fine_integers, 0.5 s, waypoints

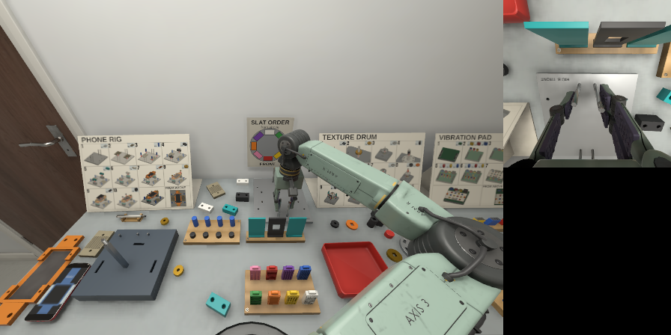R 678 -118 77, 0 0 -100, 0 100 0, 41. Base. Head 0 36. Camera 243 0 556, 81 0 -59, 0 -100 0
67764,-11816,7748,27,-31382,-3,4131,0,0,0,9,6285

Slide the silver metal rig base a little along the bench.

65559,-11837,7749,14,-31395,15,3299,35,-1,2,24,6287
